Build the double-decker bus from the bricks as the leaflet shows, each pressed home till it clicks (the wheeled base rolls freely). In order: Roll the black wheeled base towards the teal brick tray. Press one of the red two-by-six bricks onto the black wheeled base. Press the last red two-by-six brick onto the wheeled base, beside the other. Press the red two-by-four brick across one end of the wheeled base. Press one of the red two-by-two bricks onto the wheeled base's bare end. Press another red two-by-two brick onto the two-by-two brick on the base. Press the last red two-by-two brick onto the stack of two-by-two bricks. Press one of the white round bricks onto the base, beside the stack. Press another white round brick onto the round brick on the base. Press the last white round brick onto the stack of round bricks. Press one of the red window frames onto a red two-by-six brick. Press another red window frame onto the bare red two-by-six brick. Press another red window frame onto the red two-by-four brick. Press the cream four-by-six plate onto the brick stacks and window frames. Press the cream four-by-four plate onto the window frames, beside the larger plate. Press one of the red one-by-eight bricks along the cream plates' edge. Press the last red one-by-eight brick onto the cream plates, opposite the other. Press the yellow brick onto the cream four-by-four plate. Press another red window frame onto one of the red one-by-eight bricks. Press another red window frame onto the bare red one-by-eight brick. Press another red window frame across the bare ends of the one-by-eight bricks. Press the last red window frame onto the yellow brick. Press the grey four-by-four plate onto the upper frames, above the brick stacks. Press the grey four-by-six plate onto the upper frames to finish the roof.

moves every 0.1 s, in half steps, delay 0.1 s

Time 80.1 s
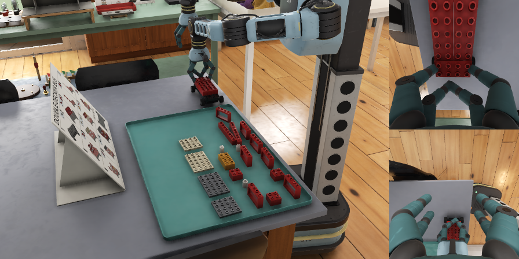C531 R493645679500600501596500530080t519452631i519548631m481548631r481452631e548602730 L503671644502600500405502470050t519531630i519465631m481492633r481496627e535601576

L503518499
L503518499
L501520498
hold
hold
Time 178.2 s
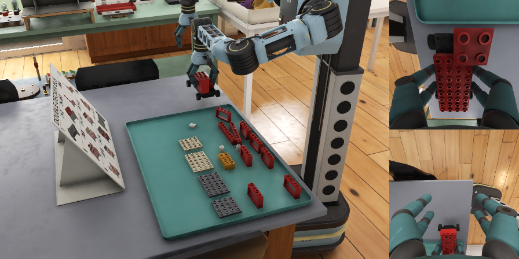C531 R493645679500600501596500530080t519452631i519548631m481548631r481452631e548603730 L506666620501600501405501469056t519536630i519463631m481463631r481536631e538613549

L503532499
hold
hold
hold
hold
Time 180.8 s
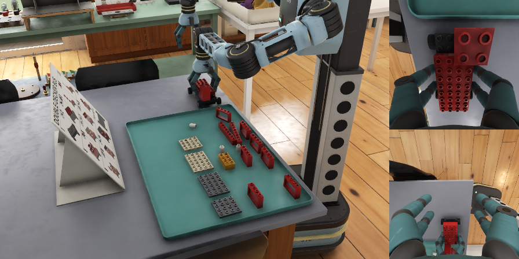C531 R493645679500600501596500530080t519452631i519548631m481548631r481452631e548603730 L507673620501600501405502469060t519538631i519462631m481462631r481538631e539616549

Lt500513500i500487500m500488500r500513500
Lt500509500i500492500m500492500r500509500
Lt500503500r500504500
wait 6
L502498496
hold
hold
hold
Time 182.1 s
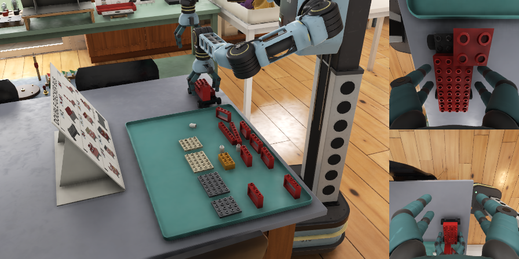C531 R493645679500600501596500530080t519452631i519548631m481548631r481452631e548603730 L507673620501600501405501469082t519549631i519451631m481451631r481549631e539616549

L503490499
L503480497
L503466499
L503456499
L501450498
L501446498
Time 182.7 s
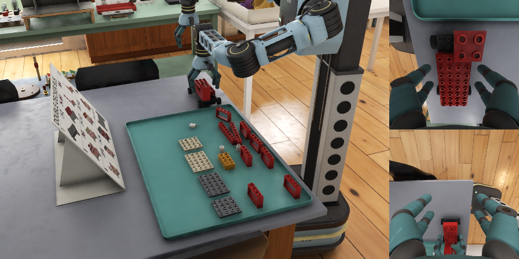C531 R493645679500600501596500530080t519452631i519548631m481548631r481452631e548603730 L507669620501600501405501469082t519549631i519451631m481451631r481549631e538614549

L501444498
L501442498
L500442496498504499500
L498446490498508499500
L495456476500522500500
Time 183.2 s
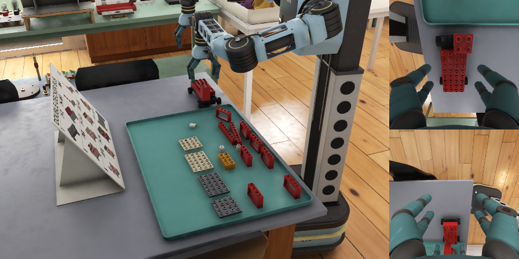C531 R493645679500600501596500530080t519452631i519548631m481548631r481452631e548603730 L506658620501600501405501469082t519549631i519451631m481451631r481549631e536610549

L492466464500534500500
L491478452500544500500
L491488448500548500500
L490496445500548500500
L488500444500548500500
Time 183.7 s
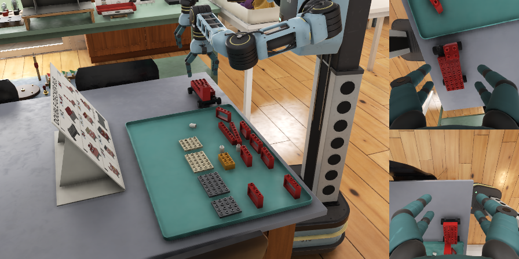C531 R493645679500600501596500530080t519452631i519548631m481548631r481452631e548603730 L505651613501600500400501491082t519549631i519451631m481451631r481549631e537606543

L486502443500548500500
L486502443500548500500
L485502445500548500500
L487502446500550500500
L487502446500550500500
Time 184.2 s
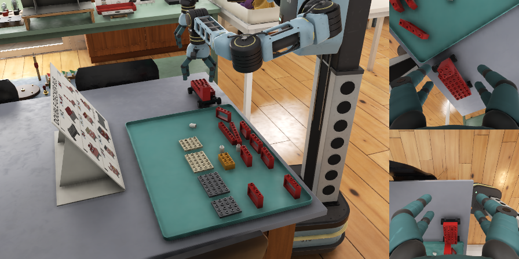C531 R493645679500600501596500530080t519452631i519548631m481548631r481452631e548603730 L502652602501600500403501525082t519549631i519451631m481451631r481549631e539605535

L488502444500550500500t500493500i500506500m500506500r500494500
L488500444500548500500t500487500i500512500m500512500r500488500
L488500444500548500500t500487500
L486500443499548502500t500487500i500512500m500511500r500488500
L487502441499548502500t500488500i500512500m500512500r500488500
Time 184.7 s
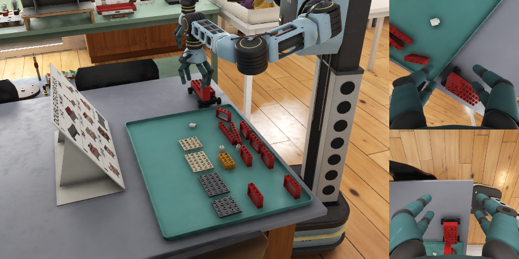C531 R493645679500600501596500530080t519452631i519548631m481548631r481452631e548603730 L499652591502600500418501557063t519539631i519459631m481460631r481541631e542603528

L488500444500548500500t500488500i500512500m500512500r500488500
L488500444500548500500t500493500i500512500m500512500r500488500
L487500446500548500500t500495500i500505500m500505500r500495500
L489502447500548500500t500497500i500506500m500506500r500494500
L489502447500550500500t500496500i500505499m500505499r500495499
